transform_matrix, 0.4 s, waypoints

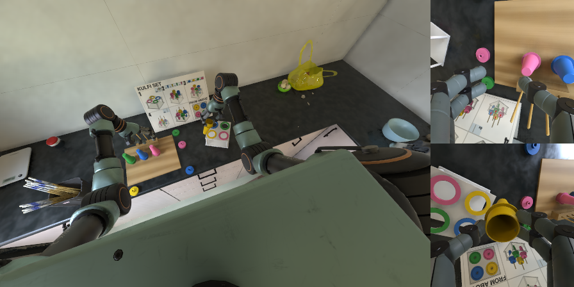R 557 -147 228, 0 33 -94, -6 94 33, 33, tips 0 -27 145, 12 24 147, -12 23 147. L 579 179 195, 0 -37 -93, 0 93 -37, 40, tips 0 29 146, 12 -28 147, -12 -28 147. Base. Head -20 61. Camera 117 -22 832, 45 -16 -88, -33 -94 0
right matrix: -0.998 -0.063 0.003 0.557 -0.058 0.941 0.333 -0.147 -0.024 0.332 -0.943 0.228; gripper: 0.033; thumb: 0.000 -0.027 0.145; index: 0.012 0.024 0.147; middle: -0.012 0.023 0.147
left matrix: -1.000 0.002 0.000 0.579 0.002 0.930 -0.368 0.179 0.000 -0.368 -0.930 0.195; gripper: 0.040; thumb: 0.000 0.029 0.146; index: 0.012 -0.028 0.147; middle: -0.012 -0.028 0.147
base: 0.000 0.000 0.000
head: -0.340 1.070

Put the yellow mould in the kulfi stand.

right matrix: -0.997 -0.078 0.011 0.564 -0.078 0.997 0.002 -0.159 -0.011 0.001 -1.000 0.198; gripper: 0.019; thumb: 0.000 -0.016 0.142; index: 0.012 0.015 0.145; middle: -0.012 0.015 0.145
left matrix: -1.000 0.001 -0.003 0.593 0.001 1.000 -0.002 0.197 0.003 -0.002 -1.000 0.153; middle: -0.012 -0.027 0.146
